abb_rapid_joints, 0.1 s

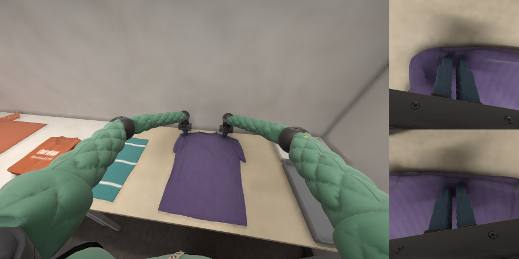R joints 72 16 -100 46 -95 65 -147, 999 -139 15, 4 0 -100, 1 -100 0, 8. L joints 70 22 -96 52 82 -65 31, 986 204 15, 4 -1 -100, -1 -100 0, 7. Torso joints 854. Base. Camera 154 12 821, 74 10 -66, 13 -99 0
T_ROB_R: MoveAbsJ [71.7,15.8,-100.0,46.3,-95.0,64.5,-146.9], vmax, fine, tool0;
T_ROB_R: g_MoveTo 7.8;
T_ROB_L: MoveAbsJ [70.2,22.4,-96.2,51.6,82.2,-65.4,31.3], vmax, fine, tool0;
T_ROB_L: g_MoveTo 7.5;
Set_torso [854.2];
Set_base [0.0,0.0,0.0];

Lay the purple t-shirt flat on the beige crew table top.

T_ROB_R: MoveAbsJ [72.4,16.7,-100.0,48.1,-95.1,65.1,-146.0], vmax, fine, tool0;
T_ROB_R: g_MoveTo 15.8;
T_ROB_L: MoveAbsJ [70.9,23.5,-96.1,53.9,81.6,-65.8,32.6], vmax, fine, tool0;
T_ROB_L: g_MoveTo 15.5;
Set_base [0.1,0.0,0.0];
